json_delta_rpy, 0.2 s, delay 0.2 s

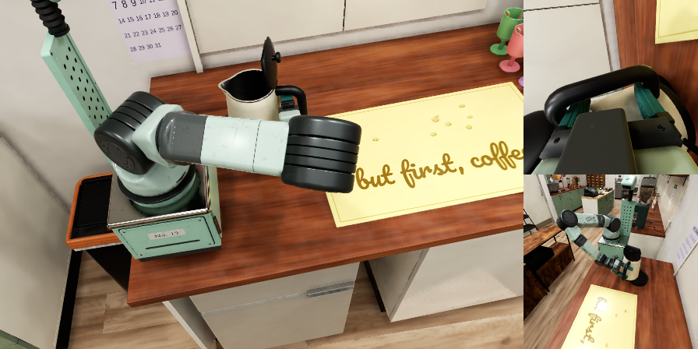R 306 191 1066, 6 96 -25, 3 -26 -97, 81. Camera 210 -570 1819, 0 60 -80, 99 -13 -9

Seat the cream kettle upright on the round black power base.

{"arm": {"position": {"x": -7.7, "y": 26.6, "z": -0.3}, "rotation": {"roll": 0.0, "pitch": -0.1, "yaw": 3.9}, "grip": 0.94}}
